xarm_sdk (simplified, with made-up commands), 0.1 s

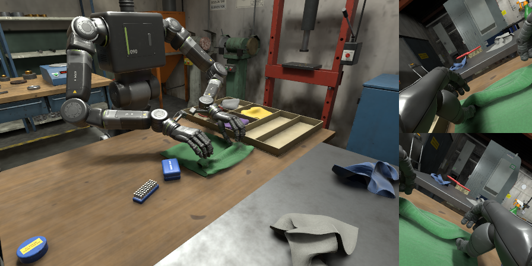R 547 -81 851, 59 18 -79, 80 0 59, 31, tips 15 24 124, 21 70 125, 4 70 125, -13 70 122, -28 72 109. L 550 80 850, 59 -17 -79, -80 0 -60, 31, tips 15 -24 124, 21 -70 125, 4 -70 125, -13 -70 122, -28 -72 109. Base. Camera 1051 -616 1272, -64 64 -42, 71 70 -2
right.set_servo_cartesian([546.7, -81.4, 851.2, 143.1, -8.2, 96.0])
right.set_gripper_position(273)
right.move_thumb(14.9, 24.0, 124.3)
right.move_index(21.2, 69.8, 125.1)
right.move_middle(4.2, 69.8, 125.0)
right.move_ring(-12.8, 70.4, 121.6)
right.move_little(-27.6, 72.1, 109.4)
left.set_servo_cartesian([550.3, 79.7, 849.7, -143.0, -8.1, -95.8])
left.set_gripper_position(271)
left.move_thumb(15.0, -24.2, 124.4)
left.move_index(21.1, -69.7, 125.1)
left.move_middle(4.0, -69.9, 125.4)
left.move_ring(-12.8, -70.3, 121.9)
left.move_little(-27.8, -72.3, 109.4)
base.move(0.0, 0.0, 0.0)

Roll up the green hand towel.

right.set_servo_cartesian([548.9, -80.5, 861.9, 151.1, -8.9, 94.8])
right.set_gripper_position(338)
right.move_thumb(14.9, 20.1, 124.3)
right.move_index(21.2, 72.5, 125.1)
right.move_middle(4.1, 73.2, 125.0)
right.move_ring(-12.8, 73.0, 121.6)
right.move_little(-27.6, 76.0, 109.4)
left.set_servo_cartesian([552.9, 79.5, 861.3, -151.1, -8.8, -94.6])
left.set_gripper_position(341)
left.move_thumb(15.0, -21.0, 124.4)
left.move_index(21.1, -73.0, 125.1)
left.move_middle(4.0, -73.2, 125.3)
left.move_ring(-12.8, -72.9, 121.8)
left.move_little(-27.7, -74.9, 109.4)
